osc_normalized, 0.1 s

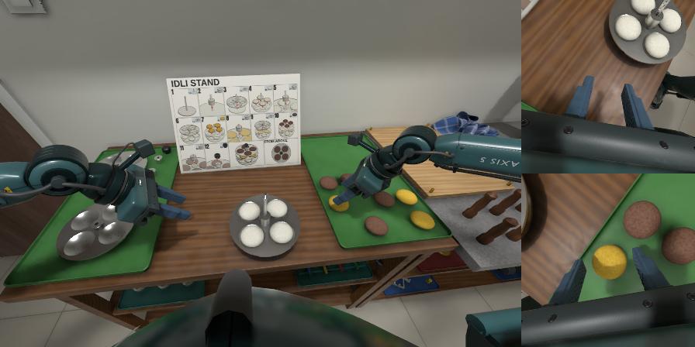R 450 -272 62, 26 31 -91, 77 -64 0, 64. L 402 139 116, 21 -58 -78, -94 -34 0, 39. Base. Camera 111 -9 478, 72 -8 -69, -11 -99 0

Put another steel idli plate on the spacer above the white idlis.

[0.000, 0.000, 0.000, 0.000, 0.000, 0.000, -0.16, 0.023, 0.143, -0.024, 0.000, 0.000, 0.000, 0.30, 0.000, 0.000, 0.000]
